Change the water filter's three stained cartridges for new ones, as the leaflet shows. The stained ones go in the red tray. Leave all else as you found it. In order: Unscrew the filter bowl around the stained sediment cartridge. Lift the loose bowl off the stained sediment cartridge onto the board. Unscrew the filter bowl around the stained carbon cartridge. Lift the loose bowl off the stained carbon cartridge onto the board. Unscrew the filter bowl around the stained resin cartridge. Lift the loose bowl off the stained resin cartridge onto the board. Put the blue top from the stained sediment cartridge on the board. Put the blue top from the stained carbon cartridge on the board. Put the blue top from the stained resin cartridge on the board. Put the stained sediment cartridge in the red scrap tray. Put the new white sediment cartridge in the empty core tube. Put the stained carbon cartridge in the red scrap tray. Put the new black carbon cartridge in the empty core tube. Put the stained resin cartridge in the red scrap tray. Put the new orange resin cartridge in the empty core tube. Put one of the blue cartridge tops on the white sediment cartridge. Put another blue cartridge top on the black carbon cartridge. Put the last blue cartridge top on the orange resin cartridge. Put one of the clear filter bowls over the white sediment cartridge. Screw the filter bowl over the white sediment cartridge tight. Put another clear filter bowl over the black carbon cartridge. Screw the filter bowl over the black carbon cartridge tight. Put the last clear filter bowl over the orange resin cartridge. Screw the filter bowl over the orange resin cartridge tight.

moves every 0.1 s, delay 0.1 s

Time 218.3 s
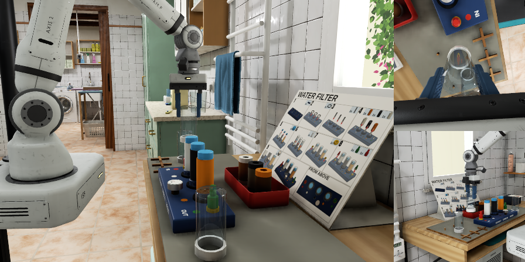C511 R494528478499600502400499507051e421425444

R503471459500498500500
R503475457499498500500
R502479455499497500500
R501484455
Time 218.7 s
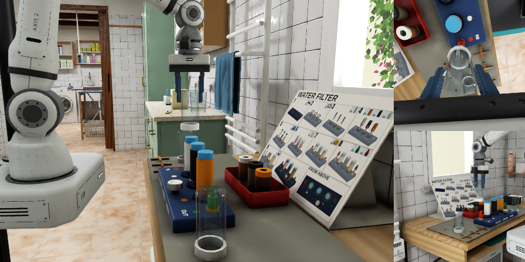C511 R495518462499600502400499504051e415423439

R501492462499498500500
R503500472
R503510484
R502515492
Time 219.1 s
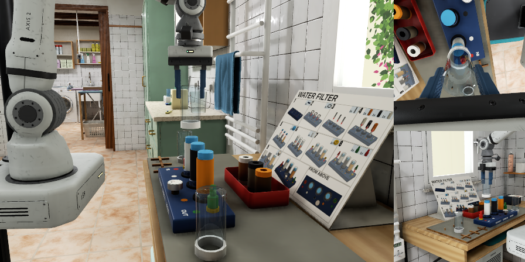C511 R496516447499600501400499502051e412423437

R501510498
R500503500
hold
hold
R500511500
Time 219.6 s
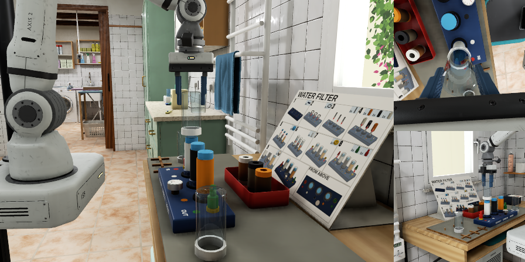C511 R496519447499600501400499502051e413423437

R500522500
R500528501
R500529502
R500530502
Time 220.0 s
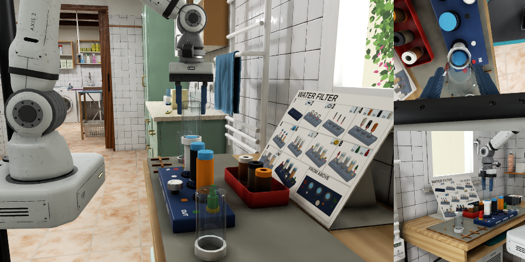C511 R496527447499600501400499502051e417424437

R501530501
R500526500
R499521499
R499512499
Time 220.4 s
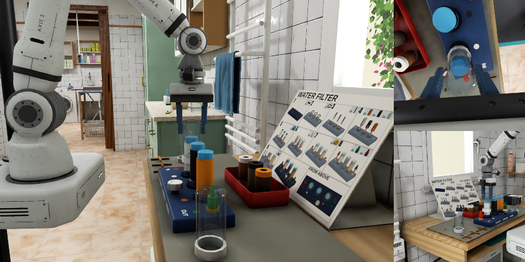C511 R496540447499600501400499502051e426425438

hold
hold
hold
hold
